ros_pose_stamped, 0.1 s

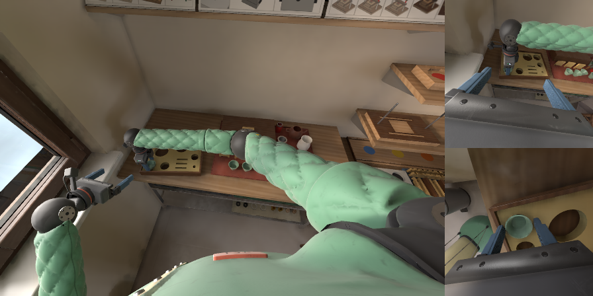R 729 251 52, 0 0 -100, 97 -25 -1, 61. L 532 297 286, 78 -37 -50, -43 -90 0, 110. Base. Head -13 52. Camera 134 -12 865, 59 -14 -79, -22 -97 0
right_pose: {position: {x: 0.7286, y: 0.2513, z: 0.0521}, orientation: {x: -0.790, y: -0.613, z: 0.001, w: 0.003}}
right_gripper: {position: 0.0608}
left_pose: {position: {x: 0.5318, y: 0.2969, z: 0.2860}, orientation: {x: 0.846, y: -0.193, z: 0.485, w: 0.111}}
left_gripper: {position: 0.1100}
base: {forward: 0.0000, left: 0.0000, turn_left: 0.000}
head: {pan: -0.226, tilt: 0.909}

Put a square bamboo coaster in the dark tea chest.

right_pose: {position: {x: 0.7286, y: 0.2504, z: 0.0639}, orientation: {x: -0.790, y: -0.613, z: 0.001, w: 0.003}}
left_pose: {position: {x: 0.5317, y: 0.2970, z: 0.2860}, orientation: {x: 0.845, y: -0.193, z: 0.486, w: 0.111}}
head: {pan: -0.224, tilt: 0.908}
